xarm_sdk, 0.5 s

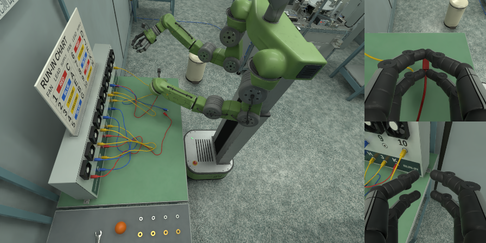R 618 -345 218, 78 28 -56, 34 -94 0, 15, tips 18 -16 147, 18 15 147, -18 16 146, -18 -16 147. L 465 -165 92, -4 -78 -63, -100 4 1, 0, tips 18 4 145, 18 -5 145, -18 -6 146, -18 9 146. Base. Camera 472 711 941, -13 -55 -82, -99 7 11
right.set_servo_cartesian([617.7, -345.1, 217.8, -179.5, -56.1, 19.3])
right.set_gripper_position(100)
right.move_thumb(18.4, -15.7, 146.5)
right.move_index(18.4, 15.1, 146.6)
right.move_middle(-18.4, 15.6, 146.4)
right.move_ring(-18.4, -15.9, 146.8)
left.set_servo_cartesian([464.5, -165.0, 91.6, 179.2, -51.1, -91.9])
left.set_gripper_position(0)
left.move_thumb(18.4, 3.9, 145.0)
left.move_index(18.4, -5.0, 145.1)
left.move_middle(-18.4, -6.5, 145.9)
left.move_ring(-18.4, 9.0, 146.1)
base.move(0.0, 0.0, 0.0)

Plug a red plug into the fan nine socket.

right.set_servo_cartesian([618.8, -345.3, 217.1, -179.5, -56.0, 19.3])
right.move_thumb(18.4, -15.6, 146.1)
right.move_index(18.4, 15.4, 146.2)
right.move_middle(-18.4, 15.4, 146.3)
right.move_ring(-18.4, -16.2, 147.0)
left.set_servo_cartesian([537.4, -163.3, 142.9, 180.0, -47.2, -59.2])
left.move_thumb(18.4, -26.1, 123.5)
left.move_index(18.4, 37.5, 110.4)
left.move_middle(-18.4, 37.3, 109.8)
left.move_ring(-18.4, -35.6, 111.1)
base.move(-0.1, 0.0, 0.0)
